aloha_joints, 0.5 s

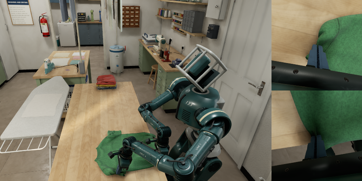R joints 65 -9 -86 96 60 -98 100, 302 145 901, 10 5 -99, 2 -100 -5, 3. L joints 77 40 -87 93 65 -75 56, 552 190 908, 30 1 -95, 1 -100 0, 2. Torso joints 416. Base. Camera 604 912 1790, -17 -87 -46, -98 18 2
[1.339, 0.704, -1.515, 1.624, 1.131, -1.310, 0.978, 0.02, 1.132, -0.157, -1.498, 1.673, 1.042, -1.712, 1.745, 0.02, 0.416, 0.000, 0.000, 0.000]

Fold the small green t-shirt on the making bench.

[1.394, 0.638, -1.530, 1.643, 1.094, -1.425, 1.037, 0.00, 1.128, -0.084, -1.468, 1.800, 1.004, -1.677, 1.777, 0.04, 0.416, 0.000, 0.000, 0.000]
